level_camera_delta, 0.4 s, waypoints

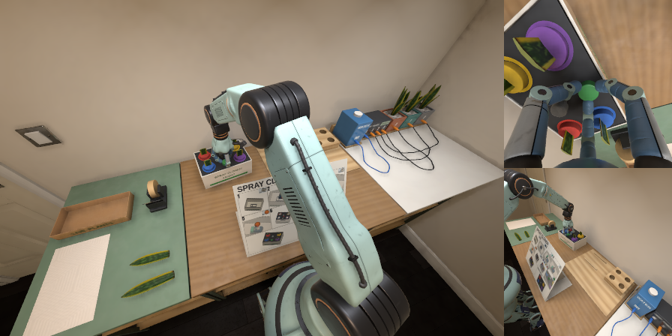R -125 590 538, 0 100 0, -58 0 -82, 25, tips 0 -19 146, 18 10 146, -18 11 146. Base. Head -18 50. Camera 709, 0 77 64, 100 0 0

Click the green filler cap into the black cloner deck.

R500509500500500500485t500514493i481489490m517489491 E501500
